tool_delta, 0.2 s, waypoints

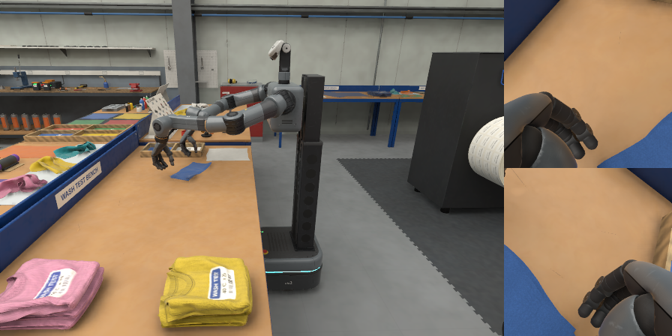R -344 538 1712, 40 91 -4, -91 41 9, 31, tips 17 23 124, 26 71 125, 6 71 125, -15 72 121. L -426 537 1497, 42 91 -3, 84 -40 -36, 32, tips 17 -23 123, 26 -71 125, 6 -72 124, -15 -72 121. Base. Camera 606, 0 35 94, 100 -1 0

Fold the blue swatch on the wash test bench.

R500499495500500500505t500497500i501502500m500502500r499502500 L500501496500500500504t500502500i501498500m500498500r499498500 B500500500
